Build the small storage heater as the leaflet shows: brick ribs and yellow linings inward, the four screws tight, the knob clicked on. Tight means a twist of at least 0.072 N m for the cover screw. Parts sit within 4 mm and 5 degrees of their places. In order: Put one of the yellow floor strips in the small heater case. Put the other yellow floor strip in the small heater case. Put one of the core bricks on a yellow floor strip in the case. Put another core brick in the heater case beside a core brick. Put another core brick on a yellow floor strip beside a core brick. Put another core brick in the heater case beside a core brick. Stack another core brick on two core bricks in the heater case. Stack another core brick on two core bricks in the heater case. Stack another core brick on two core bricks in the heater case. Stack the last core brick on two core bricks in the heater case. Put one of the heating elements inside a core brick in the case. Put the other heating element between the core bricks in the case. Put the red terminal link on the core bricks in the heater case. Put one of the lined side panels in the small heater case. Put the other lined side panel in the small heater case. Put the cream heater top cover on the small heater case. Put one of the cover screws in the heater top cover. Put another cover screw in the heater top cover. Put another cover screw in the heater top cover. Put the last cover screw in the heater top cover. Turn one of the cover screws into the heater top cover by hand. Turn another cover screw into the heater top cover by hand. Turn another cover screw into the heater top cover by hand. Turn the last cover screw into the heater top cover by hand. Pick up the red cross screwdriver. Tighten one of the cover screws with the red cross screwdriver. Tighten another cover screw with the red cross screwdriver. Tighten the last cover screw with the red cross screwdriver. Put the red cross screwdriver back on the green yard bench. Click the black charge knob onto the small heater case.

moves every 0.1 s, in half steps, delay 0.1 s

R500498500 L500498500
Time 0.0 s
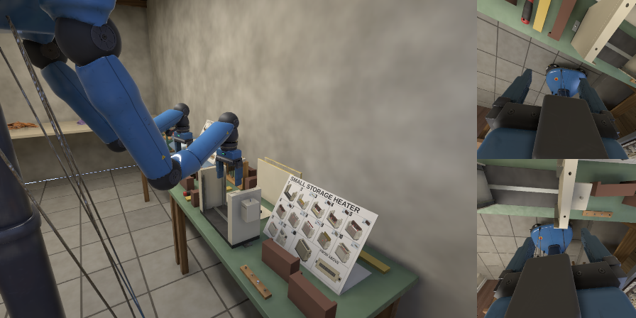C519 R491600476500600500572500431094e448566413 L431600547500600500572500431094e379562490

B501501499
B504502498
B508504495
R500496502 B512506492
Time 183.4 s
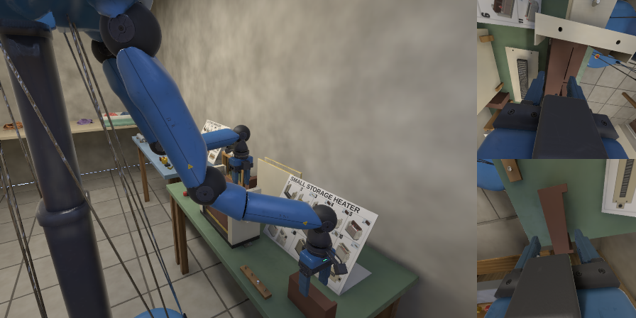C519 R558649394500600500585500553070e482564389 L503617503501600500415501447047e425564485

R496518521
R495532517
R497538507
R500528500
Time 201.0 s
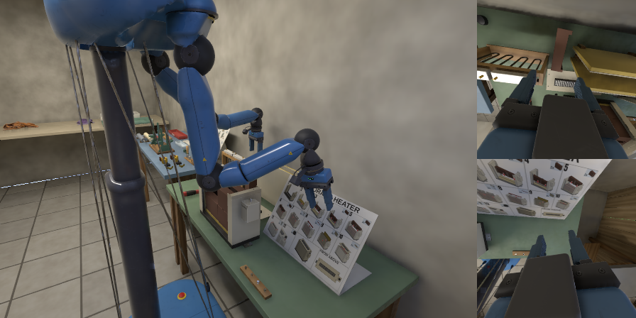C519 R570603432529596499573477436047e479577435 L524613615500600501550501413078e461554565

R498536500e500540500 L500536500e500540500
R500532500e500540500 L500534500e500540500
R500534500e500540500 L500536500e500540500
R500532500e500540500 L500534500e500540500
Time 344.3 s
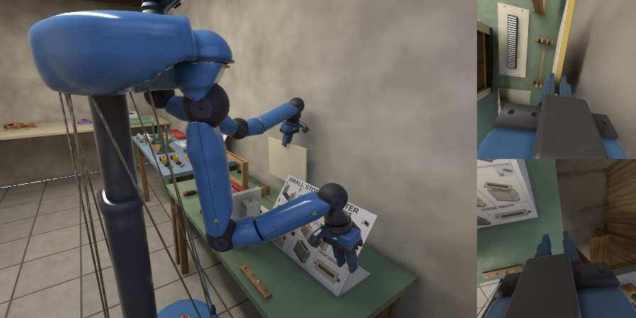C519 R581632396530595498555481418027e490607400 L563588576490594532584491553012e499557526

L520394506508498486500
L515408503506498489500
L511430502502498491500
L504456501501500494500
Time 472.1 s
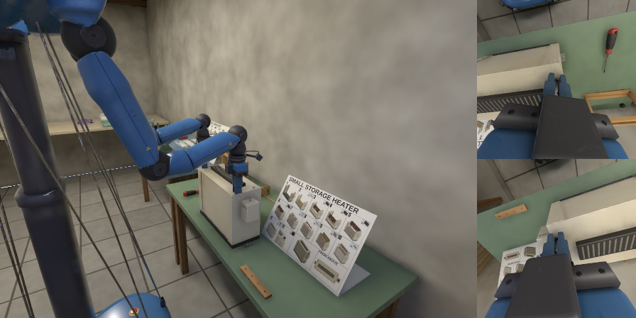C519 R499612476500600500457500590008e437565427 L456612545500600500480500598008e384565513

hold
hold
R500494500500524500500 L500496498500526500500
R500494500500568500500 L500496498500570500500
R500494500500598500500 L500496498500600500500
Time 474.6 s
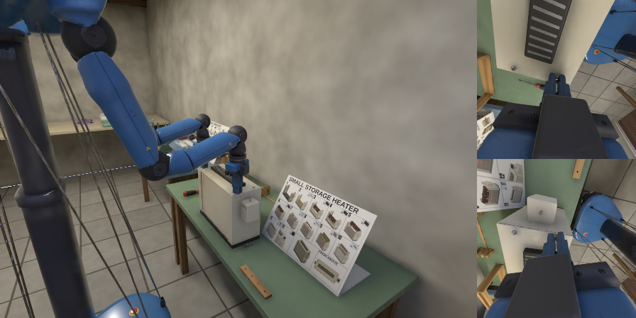C519 R500612476501600500433500426008e437565427 L456612545500600500417500444008e384565513

R498494500500608500500 L502494498500610498500
R498494500500608500500 L502494498500610498500
R498494500500610500500 L502494498500608500500
R498494500500610500500 L500494498500608500500
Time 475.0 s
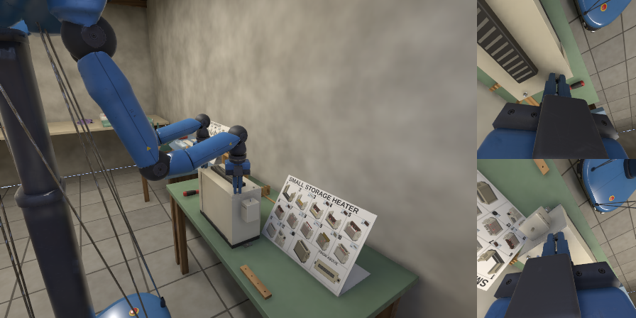C519 R499612476500600499400500500008e437565428 L456612545500600500403500525008e384565513

R498494500500608500500 L500494498498610498500
R498494500500584500500 L500494498498584498500
R498494500500540500500 L500494498500538500500
L500494498500510500500
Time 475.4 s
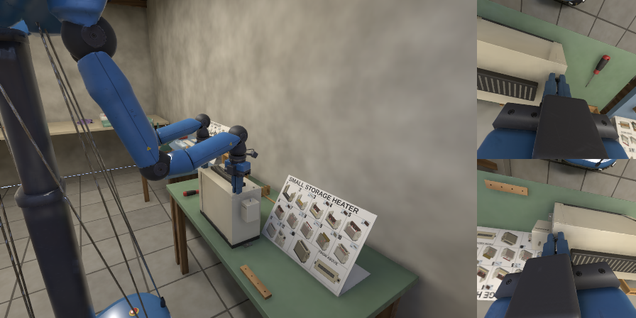C519 R499612476500600499423500564008e437565428 L456612545500600500440500580008e384565513

hold
hold
R500494500502498500514 L500494498500500500514
R500494500502498500512 L500494498500500500512
hold
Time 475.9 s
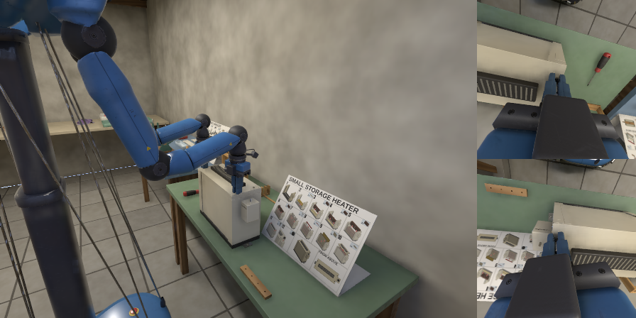C519 R499612476500600500423500564008e437565427 L456612545500600500442500581008e384565513

R498494500500500500500
R498494498
hold
R500496500500474500500 L498496500500474500500
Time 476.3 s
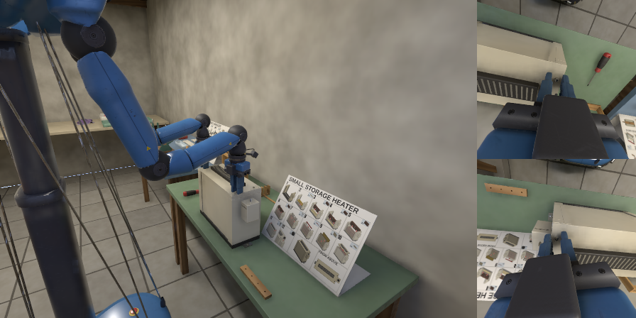C519 R499612476500600500424500564020e437565427 L456612545500600500442500581020e384565513

R500496500500430500500 L498496500500430500500
R500496500500402500500 L500496500500400500500
R500496500500392500500 L500496500500392500500
R500496500500390500500 L500494500500392500500
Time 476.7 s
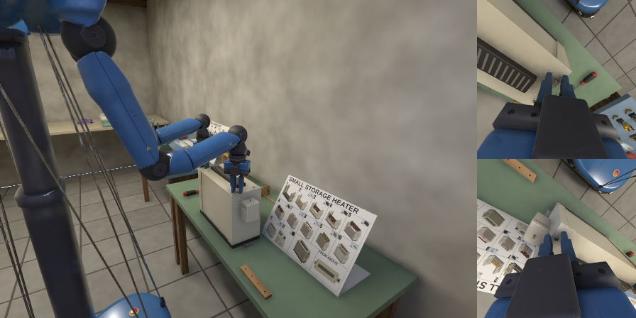C519 R499612476500600500401500514020e437565427 L456612545500600500407500538020e384565513

R500494500500392500500 L500494500500390500500
R500494500500392500500 L500496500500390500500
R500494500500392500500 L500496500500392500500
R500496500500390500500 L498496500500392500500
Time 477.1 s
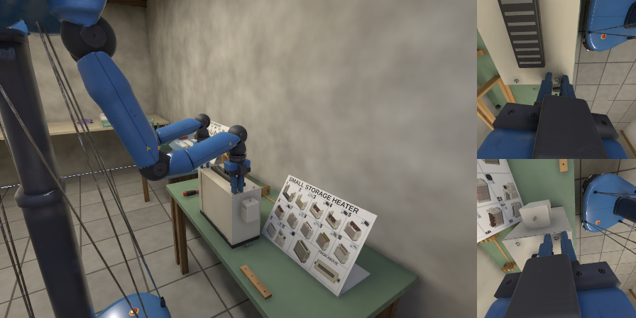C519 R499612476500600500423500436020e437565428 L456612545500600500410500456020e384565513

R500496498500390500500 L498496500500392500500
R500496498500392500500 L500494500500392500500
R500496500500392500500 L500494500500390500500
R500496500500390500500 L500496500500390500500
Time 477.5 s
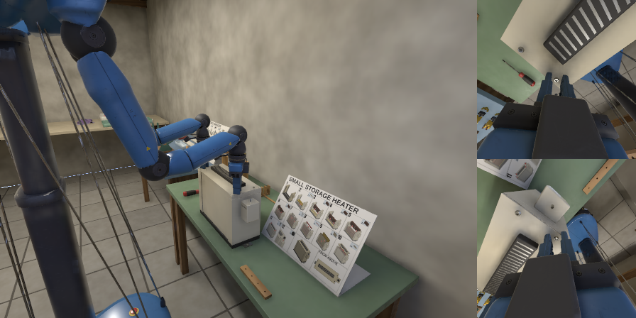C519 R499612476500600500496500400020e437565427 L456612545500600500472501404020e384565513

R500494500500390500500 L500496500500392500500
R498494500500392500500 L500496500500392500500
R498496500500392500500 L500494498500390500500
R500496500500392500500 L500494498500390500500
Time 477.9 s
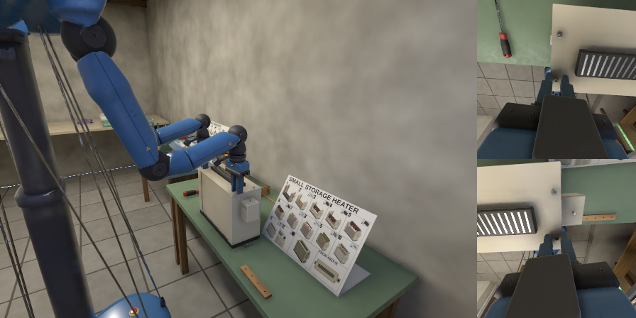C519 R499612476500600500572500430020e437565427 L456612545500600501552501415020e384565513

R500496500500392500500 L500496500500392500500
R500496500500390498500 L500496500500392500500
R500496500500390498500 L500494500500390500500
R500494498500392500500 L500494500500390500500
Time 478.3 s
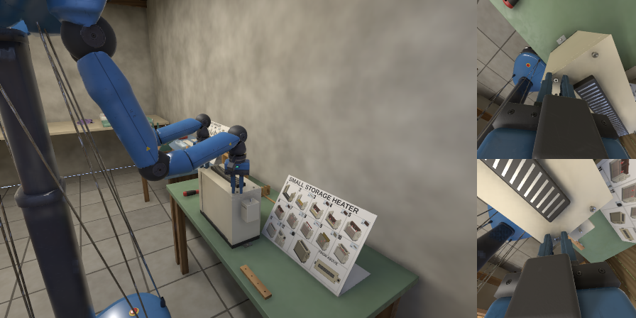C519 R499612476500600500600500507020e437565427 L456612545499600500598501482020e384565513

R500494498500392500500 L500496500500392500500
R500496500500390500500 L500496500500392498500
R498496500500390500500 L500496500500392498500
R498494500500392500500 L498496500500392500500
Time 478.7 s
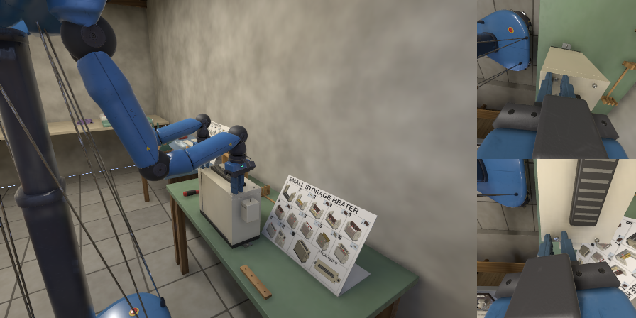C519 R499612476500600500562500579020e437565427 L456612545500600500579500561020e384565513

R500494500500392500500 L498494500500390500500
R500496500500392500500 L500494500500390500500
R500496500500392500500 L500496500500392500500
R500496500500416498500 L500496498500416500500
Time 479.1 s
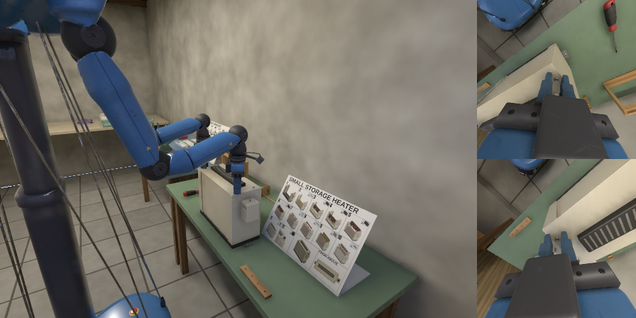C519 R499612476499600500484500599020e437565428 L456612545500600499508501600020e384565513

R500494500502460500500 L500496498500460500500
R500494500500490500500
hold
hold
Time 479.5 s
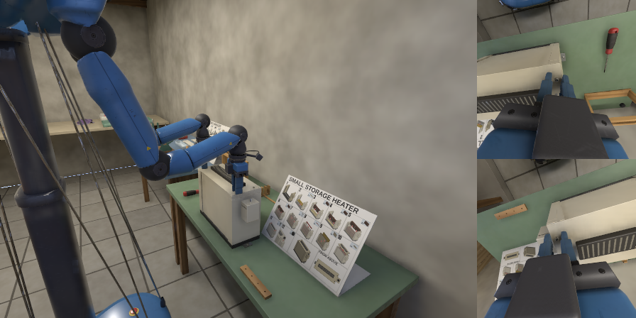C519 R499612476500600500456500590020e437565428 L456612545500600499480501598020e384565513

R500496500500500500480 L500496500500500500480
hold
hold
hold
hold
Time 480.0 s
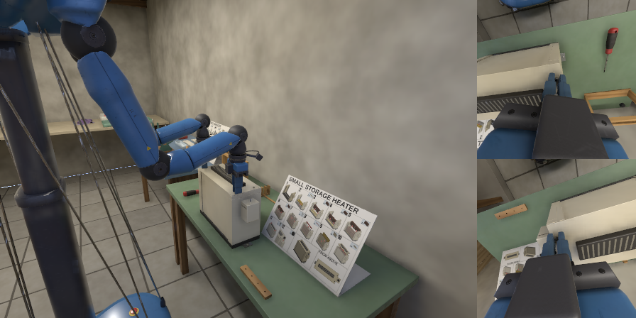C519 R499612476500600499456500590008e437565428 L456612545500600500480500598008e384565513

hold
R498496500502526500500 L500494500500526500500
R498496500502570500500 L500494498500570500500
R498496500500598500500 L500494498500598500500
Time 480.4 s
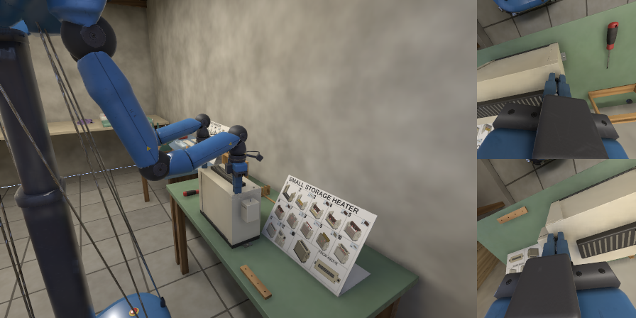C519 R499612476500600500471500596007e437565427 L456612545500600500496500600008e384565513

R500496500500608502500 L500494500500608500500
R500494500500608502500 L500494500500608500500
R500494498500608500500 L500494500500608500500
R500494498500610500500 L500494500500608500500
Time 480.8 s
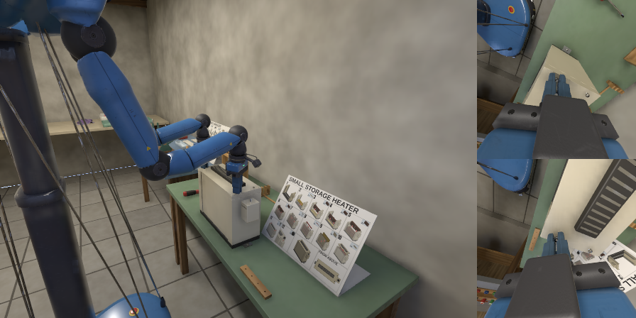C519 R499612476499600501550500587007e437565427 L456612545500600500570500572008e384565513

R498494498500610500500 L500494500500610500500
R498494498498608500500 L500494500500610500500
R498494498498608500500 L500494500500608500500
R498494498500610500500 L500494500500608500500
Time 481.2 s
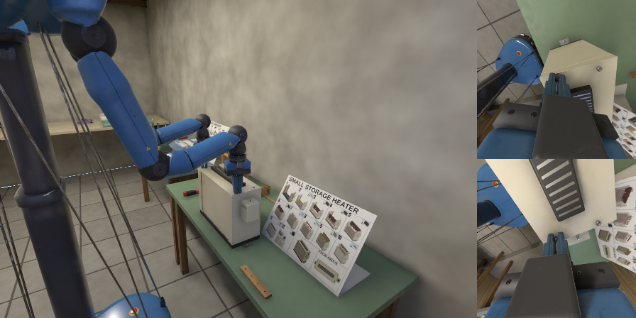C519 R499612476500600500598500521007e437565427 L456612545499600500600501496008e384565513

R498494498500608500500 L500494500500608500500
R498494498500608500500 L500494500500608500500
R498494498500608502500 L500494500500610500500
R498494498500608502500 L500494500500610498500
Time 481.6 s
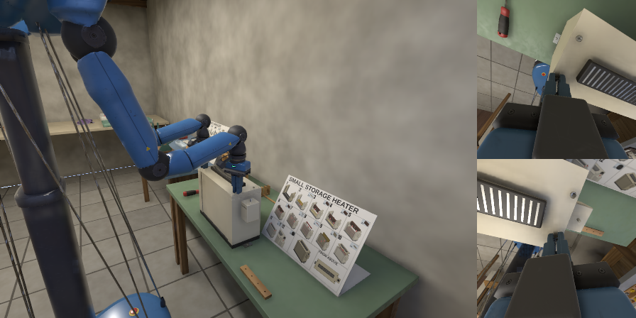C519 R499612476501600500581499441007e436565427 L456612545499600500564501423008e384565513

R498494498500610500500 L502494500500608498500
R498494498500610500500 L502494500500608500500
R498494498500608502500 L502494500500608500500
R498494498500608502500 L502494500500610500500
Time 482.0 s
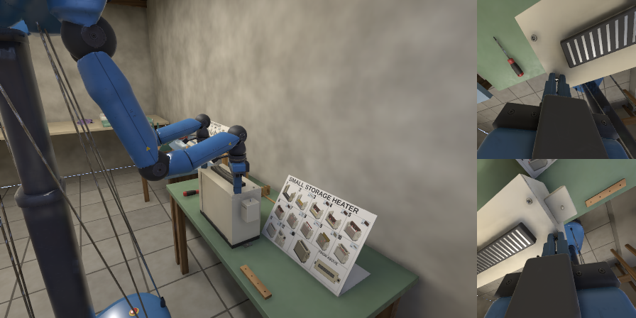C519 R500612476501600500510500401007e437565427 L456612545499600501486500401008e384565513

R498494498500608500500 L502494500500610498500
R498494498500608500500 L502494500500608498500
R498494500500610500500 L502494500500608500500
R498494500500610502500 L502494498500610500500
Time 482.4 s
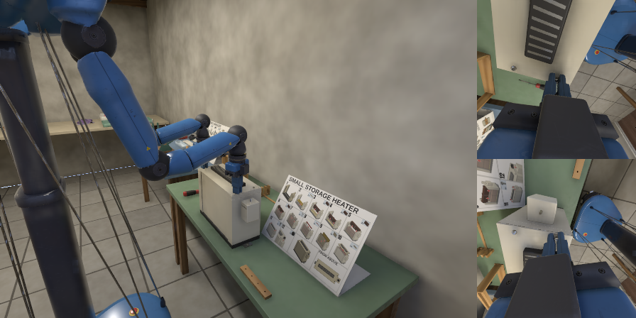C519 R500612476501600500433500426007e437565427 L456612545500600500417500444008e384565513

R498494500500608502500 L502494498500610498500
R498494500500608500500 L502494498498608498500
R498494500500610500500 L502494498498608500500
R498494500500610500500 L500492498500610500500
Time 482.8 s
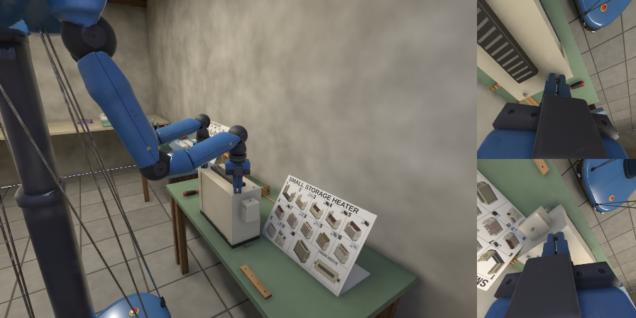C519 R499612476500600499400500500007e437565428 L456612545500600500403500524008e384565513

R498494500500608500500 L500492498500610498500
R498494500502582500500 L500492498500584498500
R498494500502540500500 L500492498500538498500
R498494500500510500500 L500492498500510500500
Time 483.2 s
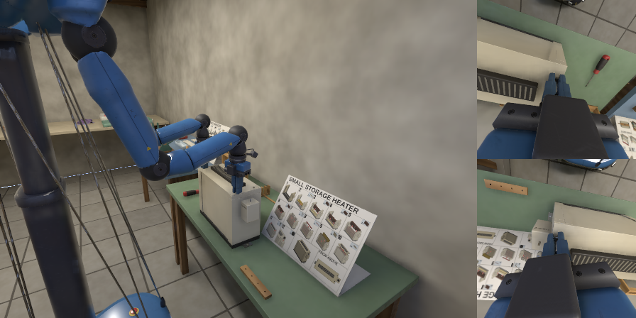C519 R499612476500600500423500563007e437565427 L456612545500600500440500580008e384565513

hold
hold
R498494500500498500514 L500492498500498500514
R498494500500498500513 L500492498500498500512
hold
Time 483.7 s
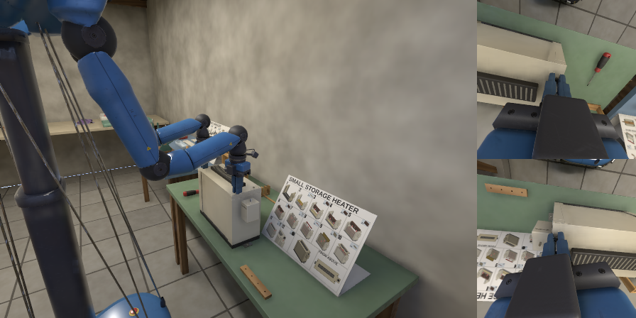C519 R499612476500600500424500565007e437565428 L456612545500600500442500581008e384565513

R500494498
hold
hold
R500492500500476500500 L500494500498476500500
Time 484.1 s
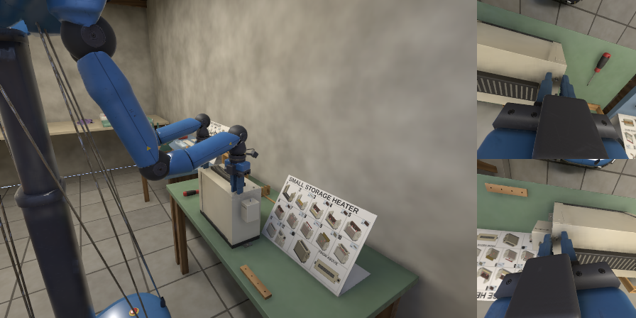C519 R499612476500600500423500564020e437565428 L456612545500600500441500581020e384565513

R500484500500432500500 L500486500500436500500
R500478500500402500500 L498478502500408500500
R500478500500392500500 L498478500500400500500
R502482502500390500500 L502482502500398500500
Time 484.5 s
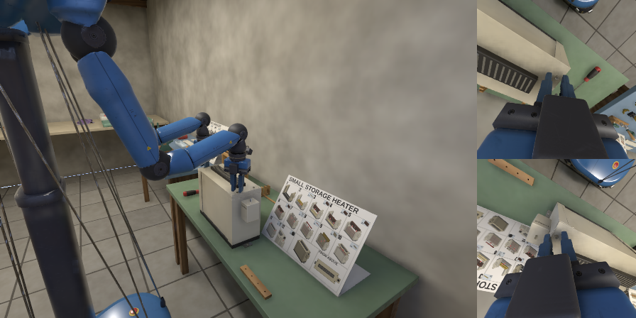C519 R499610476500600500403500525020e437565428 L456610545500600500413500550020e384565513

R509488506500392500500 L509488504500398500500
R514494510500392500500 L514494508500398500500
R516496509500392500500 L516496509500398500500
R516496509500392500500 L514496510500398500500
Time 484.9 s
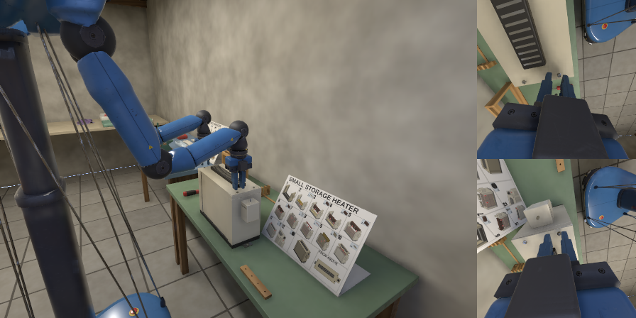C519 R501608477500600500417500445020e439564429 L458608546500600500403500474020e386564514

R514496510500392500500 L512496510500398500500
R514494510500390500500 L512494510500398500500
R514494510500390500500 L512494508500398500500
R516494509500392500500 L514494508500398500500
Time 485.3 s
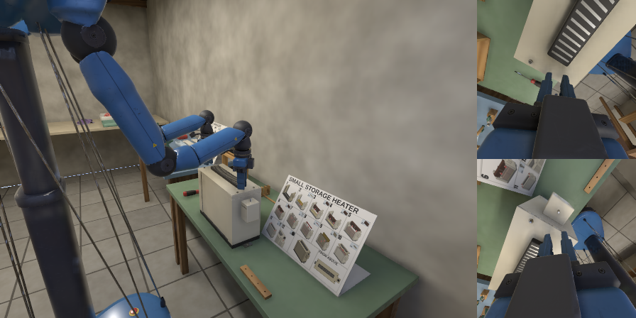C519 R505608479500600500485500401020e442563431 L461608548500600500450500413020e389563516

R516496509500392500500 L514496508500398500500
R514496510500392500500 L514496510500398500500
R514496510500392500500 L514496510500398500500
R514496510500392500500 L514494508500398500500
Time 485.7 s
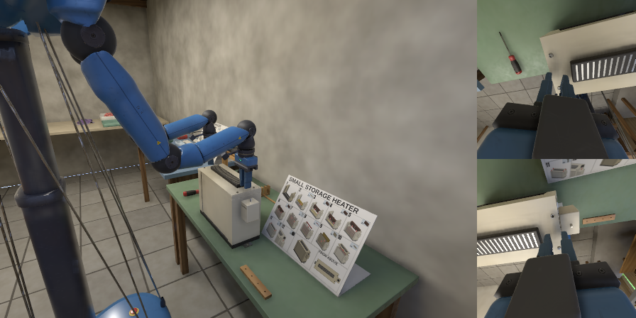C519 R508608481500600500563500423020e445561433 L464608550500600500526500403020e392562517

R514494510500392500500 L512496508500398500500
R514494510500390498500 L514494508500398500500
R514494510500390498500 L514494508500398500500
R514496510500392500500 L514496508500398500500
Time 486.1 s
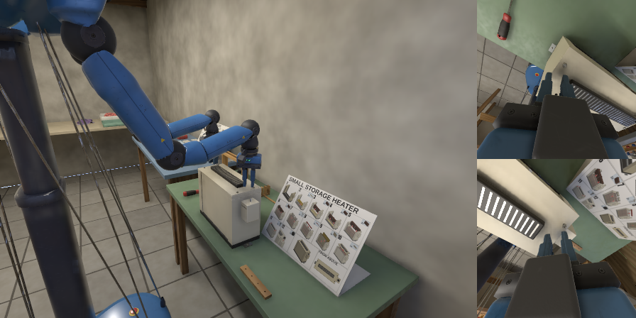C519 R511608483500600500600500495020e448559435 L467608552499600500587500450020e396560519

R516496509500392500500 L514496508500398500500
R516496509500392500500 L514494510500400500500
R514494510500392500500 L512494508500398500500
R510494508500390500500 L514494508500398500500
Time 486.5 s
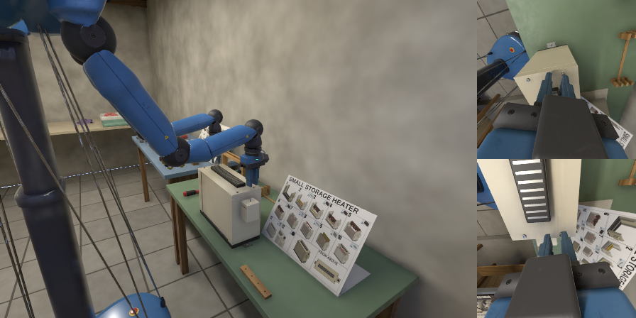C519 R515608485500600500571500570020e451557438 L470608554499600499597501525020e399558521

R505494503502390500500 L514496508502398500500
R500494500502392500500 L509496506502398500500
R498496498500392500500 L505494503500398500500
R500496498500416500500 L500494500500398500500
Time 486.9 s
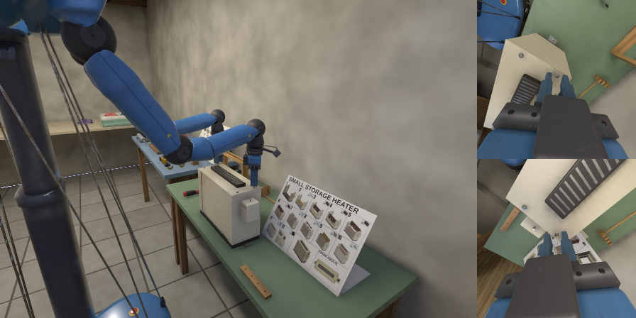C519 R516608486499600500495500600020e453556439 L473608555500600500550500586020e401556522

R500496500500460500500 L500496500500398500500
L500496500500422500500
L500494500500464500500
hold
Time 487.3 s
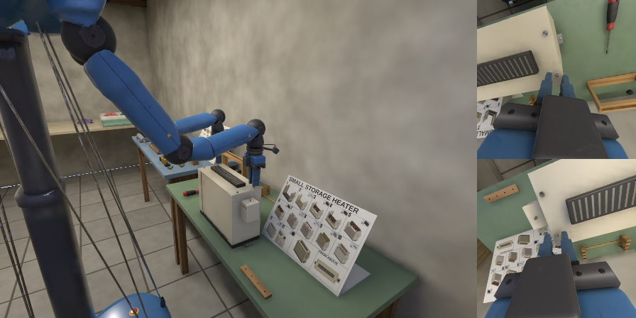C519 R516608486499600500458500591020e453556439 L473608555500600499482501598020e401556522

hold
hold
hold
R500504500 L498504500
R500512500 L498514500
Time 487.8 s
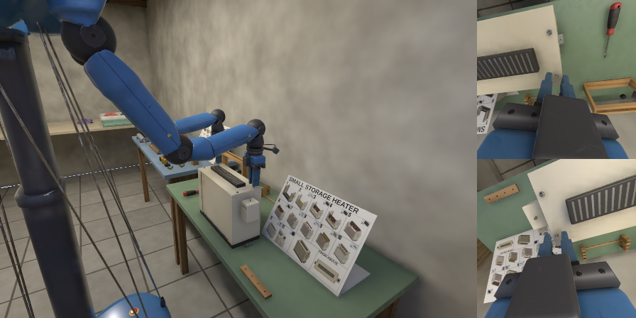C519 R516608486499600500458500591020e453556439 L473608555500600499478501598020e401556522

R500512500 L500514500
R500510500 L500510500
L500504500
R498498498
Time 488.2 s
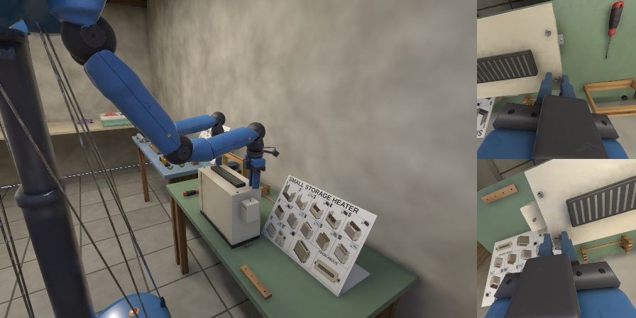C519 R516612486499600500458500591020e453556439 L473612556500600499478501598020e401556522

hold
hold
R500494500500500500480 L500494498502500500480
hold
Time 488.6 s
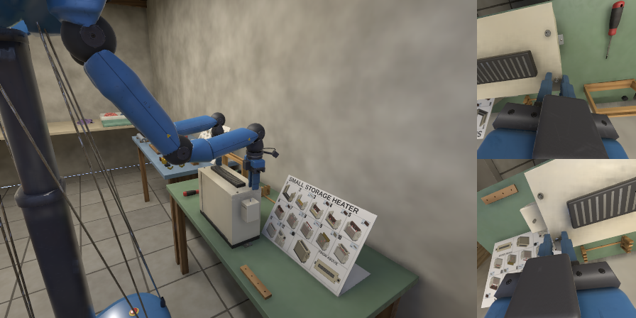C519 R516612486499600500458500591020e452556438 L473612556500600499478501598020e401556522

L500496500
R500496500
hold
hold
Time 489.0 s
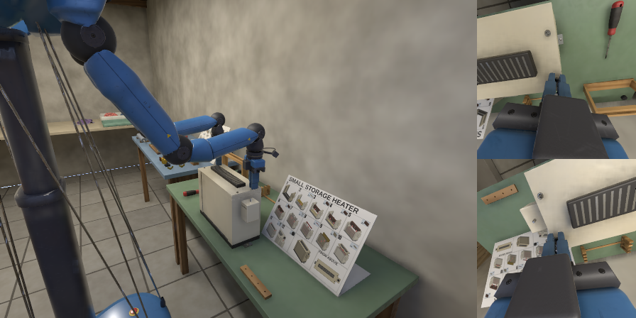C519 R516612486499600500458500591008e453556439 L473612556500600500478500598008e401556522

R500496500500508500500 L500496498498506500500
R500496500500546500500 L500496498498546500500
R500496500500588498500 L500496498500588500500
R500496500500606498500 L500496498500604500500
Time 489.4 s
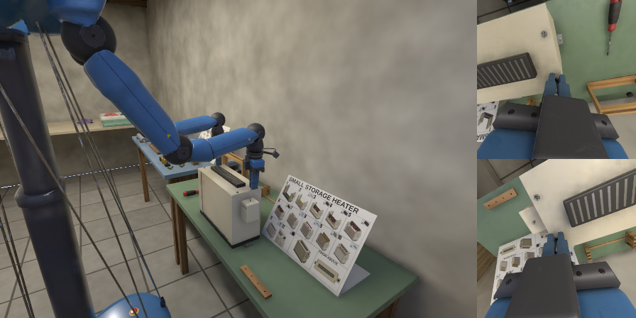C519 R516612486499600500473500596008e453556438 L473612556500600500493500600008e401556522

R502496500500608500500 L500496498498608500500
R502496500500608500500 L500496500498610500500
R502496498500608500500 L500496500500610500500
R502496498500608500500 L500496500500608500500
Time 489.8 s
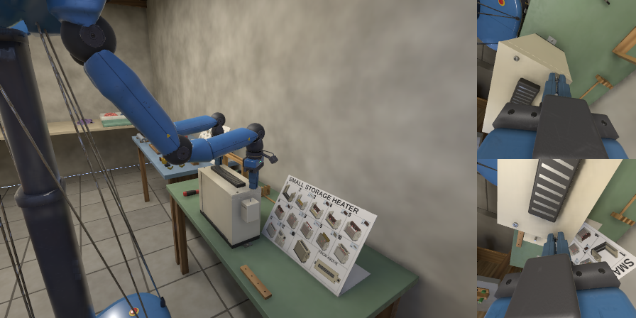C519 R516612487500600500552500586008e452556438 L473612555500600500569501573008e401556522

R500496498500610500500 L500496500500608500500
R500496498500610500500 L500496500500608500500
R500496498500610500500 L500496500500610500500
R499496496498608500500 L500496500500610500500
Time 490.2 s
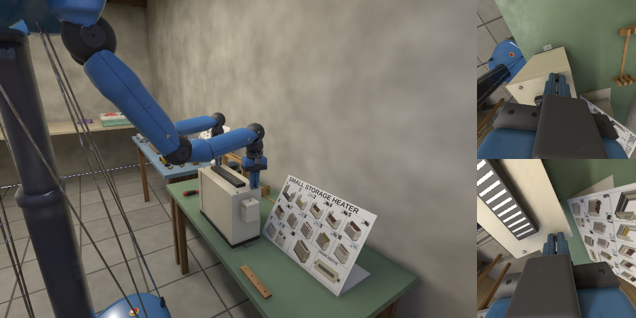C519 R516612487500600501598499519008e452556438 L473612555499600500600501498008e401556522

R499496496498608502500 L500496500500608500500
R497496496500610502500 L500496500500608500500
R497496496500610500500 L500496500500608500500
R497496496500608502500 L502496500500610500500
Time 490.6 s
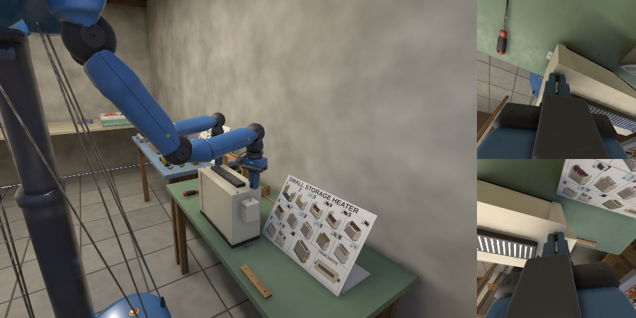C519 R517612487501600501580500440008e452556438 L473612556500600500566501425008e401556522

R497496496500608502500 L502496500500610500500
R498496498498608502500 L502496500500608500500
R496496499498608502500 L502494500500608500500
R496496499500610502500 L502494500500610500500
